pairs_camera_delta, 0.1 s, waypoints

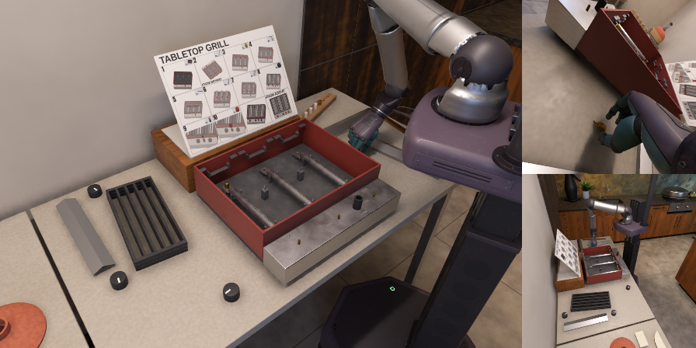R 336 -75 1364, -9 70 71, -79 39 -48, 16, tips 15 25 124, 16 68 126, 7 44 75, -10 40 66, -21 39 60. Base. Camera 833, 1 -77 -64

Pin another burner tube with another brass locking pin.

position x=-1 y=-1 z=+2 rotation rx=-14.9 ry=+7.4 rz=-9.5 grip=-1 thumb thumb_x=+0 thumb_y=+0 thumb_z=+0 index index_x=+0 index_y=+0 index_z=+0 middle middle_x=+0 middle_y=+0 middle_z=+0 ring ring_x=+0 ring_y=+0 ring_z=-1 little little_x=+0 little_y=+0 little_z=+0 | base forward=+0 left=+0 turn_left=+0.0
